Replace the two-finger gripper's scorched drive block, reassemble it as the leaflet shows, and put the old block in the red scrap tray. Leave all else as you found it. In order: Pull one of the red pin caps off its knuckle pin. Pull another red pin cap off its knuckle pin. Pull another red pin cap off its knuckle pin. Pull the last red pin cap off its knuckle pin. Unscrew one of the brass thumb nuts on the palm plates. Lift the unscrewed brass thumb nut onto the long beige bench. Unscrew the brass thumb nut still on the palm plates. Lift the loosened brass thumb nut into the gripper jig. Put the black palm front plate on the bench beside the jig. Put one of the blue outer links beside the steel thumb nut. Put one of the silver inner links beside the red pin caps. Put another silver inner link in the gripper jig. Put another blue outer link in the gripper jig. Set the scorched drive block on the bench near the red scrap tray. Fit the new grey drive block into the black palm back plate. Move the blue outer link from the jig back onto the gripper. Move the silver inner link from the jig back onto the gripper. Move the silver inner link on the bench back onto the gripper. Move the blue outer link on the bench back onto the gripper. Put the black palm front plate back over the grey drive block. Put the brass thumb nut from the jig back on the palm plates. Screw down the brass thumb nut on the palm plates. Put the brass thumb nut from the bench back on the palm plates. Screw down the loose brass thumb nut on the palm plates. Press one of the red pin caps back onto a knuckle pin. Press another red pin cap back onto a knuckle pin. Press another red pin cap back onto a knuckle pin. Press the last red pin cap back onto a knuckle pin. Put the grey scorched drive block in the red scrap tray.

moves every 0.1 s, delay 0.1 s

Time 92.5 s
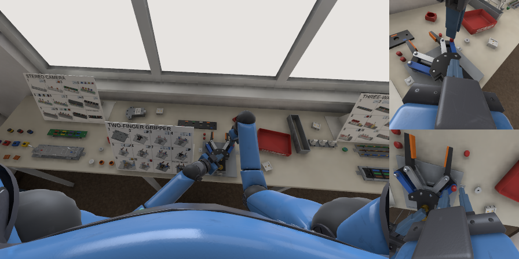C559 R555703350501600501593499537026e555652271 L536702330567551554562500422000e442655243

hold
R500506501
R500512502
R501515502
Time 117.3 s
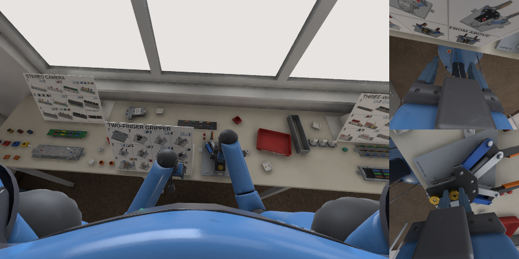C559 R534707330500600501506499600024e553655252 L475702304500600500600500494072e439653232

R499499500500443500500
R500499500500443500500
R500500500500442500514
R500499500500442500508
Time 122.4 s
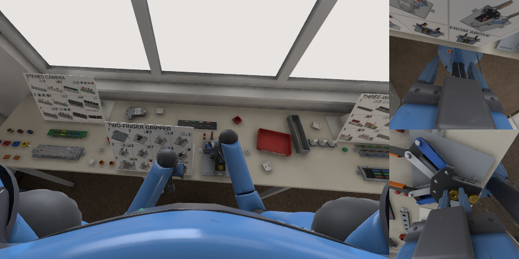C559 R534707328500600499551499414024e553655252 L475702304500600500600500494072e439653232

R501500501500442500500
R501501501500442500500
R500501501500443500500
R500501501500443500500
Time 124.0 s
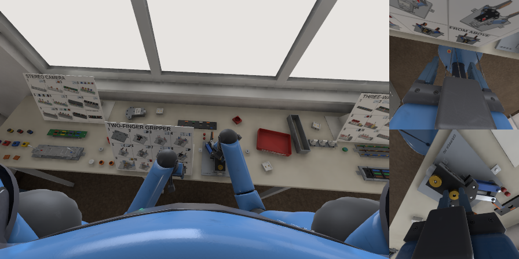C559 R534707330500600501419500559024e553655252 L475702304500600500600500494072e439653232

R499501500500446500500
R500501500500467500500
R500500500500493500500
R500500500500523500500
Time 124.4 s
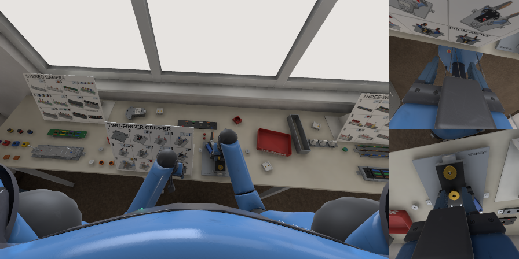C559 R534707330500600500400500502032e553655252 L475702303500600500600500494072e439653232

R500500500500547500500
R501499500500556500500
R501499500500557500500
R500500500500558500500
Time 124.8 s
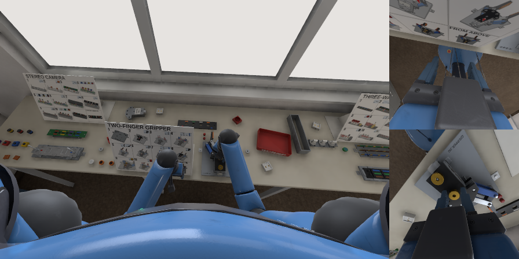C559 R534707330500600500424500565032e553655252 L475702303500600500600500494072e439653232

R499500499500558500500
R499500500500557500500
R500500500500557500500
R500500500500558500500
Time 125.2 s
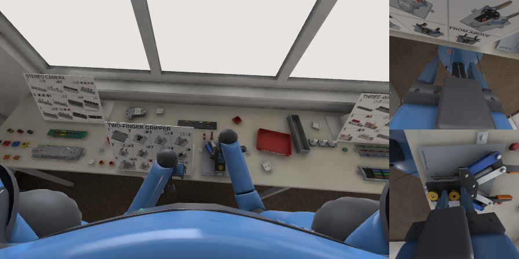C559 R534707330500600501502499600032e553655252 L475702303500600500600500494072e439653232

R500500500500558500500
R500499499500557500500
R500499499500558500500
R500500499500558500500
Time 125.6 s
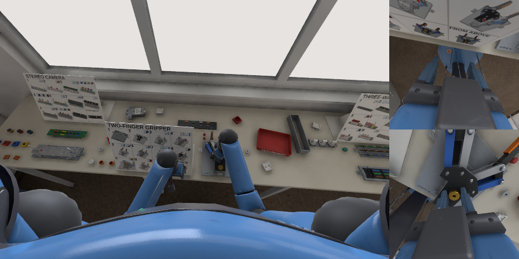C559 R534707329501600500579499562032e553655252 L475702303500600500600500494072e439653232

R500500500500557500500
R500500500500557500500
R499500500500558500500
R499500500500558500500
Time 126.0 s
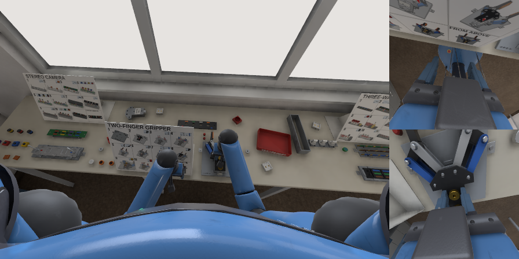C559 R534707329501600500598499478032e553655252 L475702303500600500600500494072e439653232

R500500501500558500500
R501500501500558500500
R501500500500557500500
R501500500500557500500
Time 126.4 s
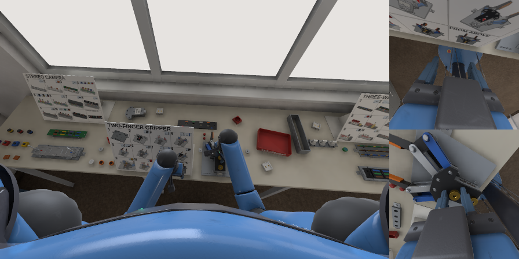C559 R534707329500600499544499410032e553655252 L475702303500600500600500494072e439653232

R500499500500558500500
R500499500501558500500
R500500499501557500500
R499500499500557500500
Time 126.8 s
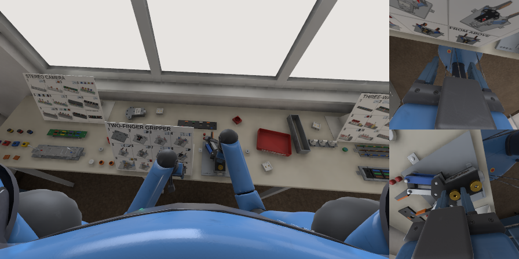C559 R533707329500600500459500409032e553655252 L475702303500600500600500494072e439653232

R499499500500553500485
R500499500500533500500
R500500500500512500500
hold
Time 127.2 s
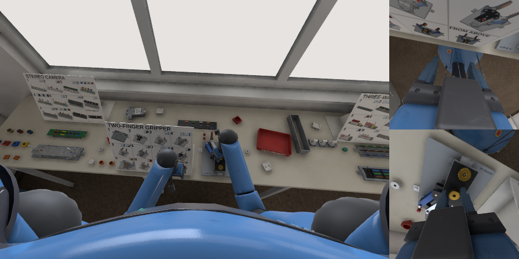C559 R533707329499600500413499450028e553655252 L475702303500600500600500494072e439653232

hold
hold
R500500500500500500492
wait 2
R500500500500476500500
R500500500500452500500
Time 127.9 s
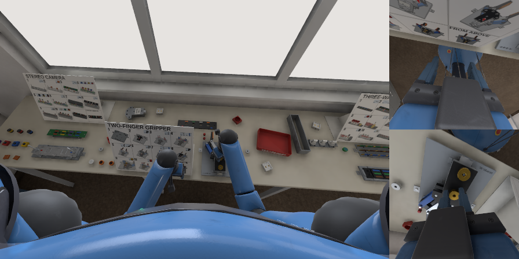C559 R533707329499600500416499446024e553655252 L475702303500600500600500494072e439653232

R500500500500446500500
R500500500500446500500
R501500500500445500500
R501500500500444500500
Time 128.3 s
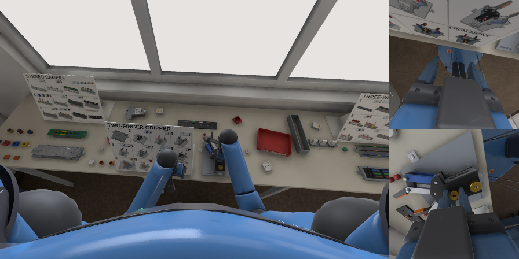C559 R533707329500600499483499401024e553655252 L475702303500600500600500494072e439653232

R501501500500445500500
R501501501500445500500
R501500501500445500500
R500500501500445500500
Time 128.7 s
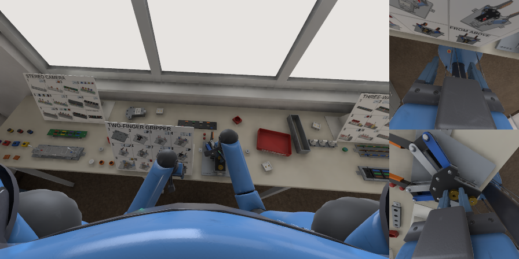C559 R534707329500600499563499422024e553655252 L475702304500600500600500494072e439653233

R500501501500445500500
R500501501500445500500
R500501501500445500500
R500501501500444500500
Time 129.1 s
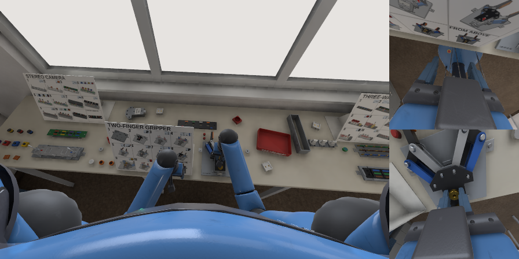C559 R534707329501600500600499495024e553655252 L475702304500600500600500494072e439653233

R500501501500444500500
R500501501500445500500
R500500501500445500500
R500500501500445500500
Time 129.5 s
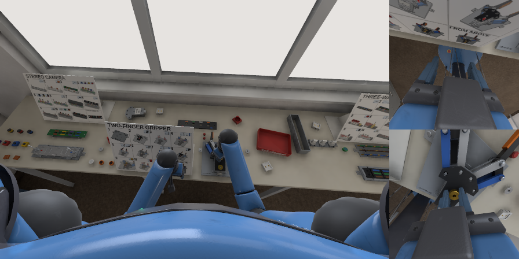C559 R535707329501600500569499572024e553655252 L475702304500600500600500494072e439653232

R500501501500445500500
R500501501500445500500
R500501501500445500500
R500500501500449500500
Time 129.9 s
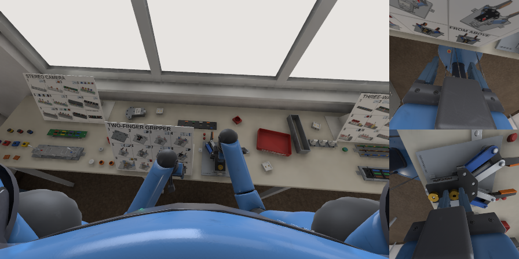C559 R534707330500600500492500600024e553655252 L475702304500600500600500494072e439653232

R500500500500468500500
R500499500500489500500
hold
hold
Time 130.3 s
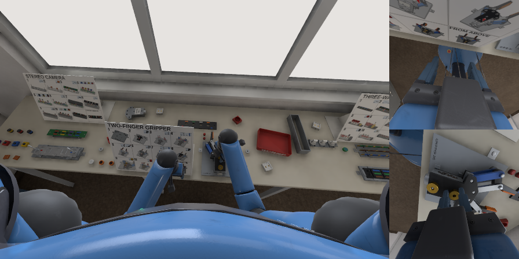C559 R534707330500600500455500589024e553655252 L475702303500600500600500494072e439653232

R500499500
hold
R500499500
R500499500
R500499500
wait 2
R500496500
R500493500
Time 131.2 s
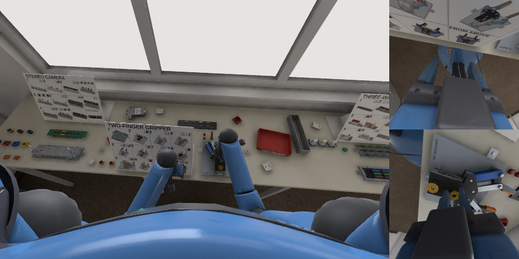C559 R534706330500600500455500589024e553655252 L475702303500600500600500494072e439653232

R500493500
R500495500
R500497500
hold
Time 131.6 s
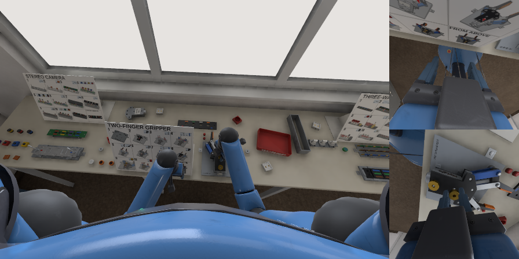C559 R534704330500600500455500589024e553655252 L475702303500600500600500494072e439653232

hold
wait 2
R500496507500502500500
R501494516500505500500
R502495532500509500500
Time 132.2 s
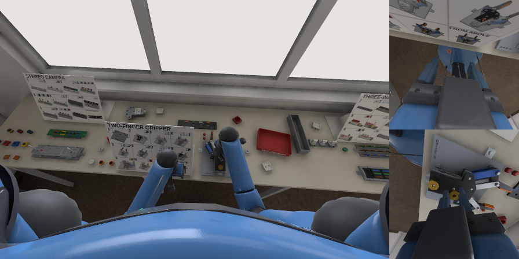C559 R534703331500600500456500590024e553655254 L475702304500600500600500494072e439653232

R502497546501515500500
R503498552501519500500
R503499551500520500500
R504500545500519500500
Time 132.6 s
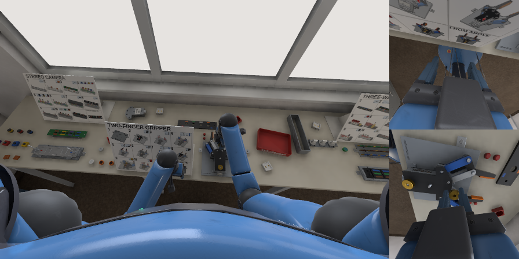C559 R535702349500600501476499597024e550651271 L475702303500600500600500494072e439653232

R504501537501516500500
R503504529501511500500
R502508522501508500500
R501515513501505500500
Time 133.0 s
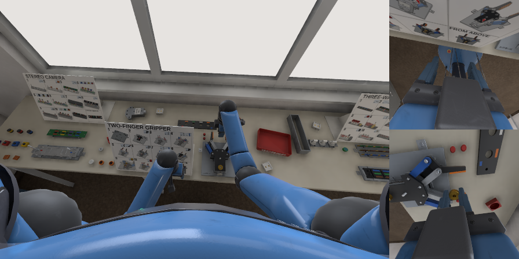C559 R537703366500600500500500600024e548645287 L475702303500600500600500494072e439653232

R500521506501503500500
R500527501
R500530500
R500525499
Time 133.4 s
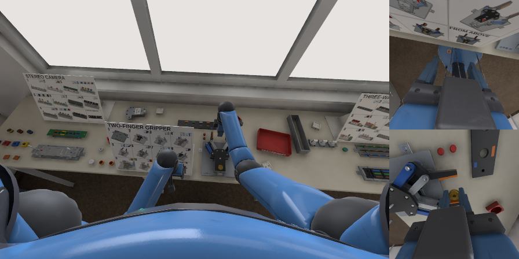C559 R537712370500600501505499600024e548643291 L475702303500600500600500494072e439653232

R499518499
R499514500
R499510500500500500515
R500505499500500500510
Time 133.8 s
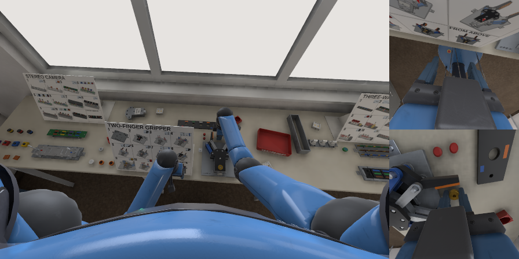C559 R537722370500600501505499600024e547642293 L475702303500600500600500494072e439653232

hold
hold
hold
hold
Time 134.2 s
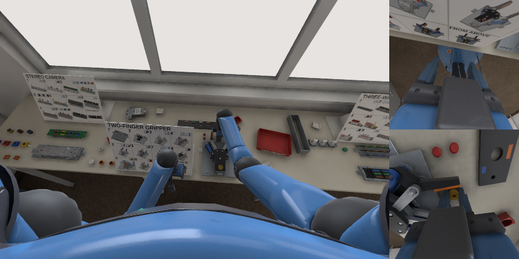C559 R537723370500600501505499600024e547641293 L475702303500600500600500494072e439653232

hold
hold
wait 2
R500490500
R500479499
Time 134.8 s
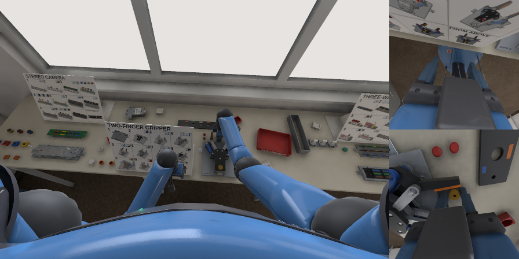C559 R537723370500600501505499600034e547641293 L475702303500600500600500494072e439653232

R500470499
R499464500500501500500
R499466499500506500500
R500474494499512500500
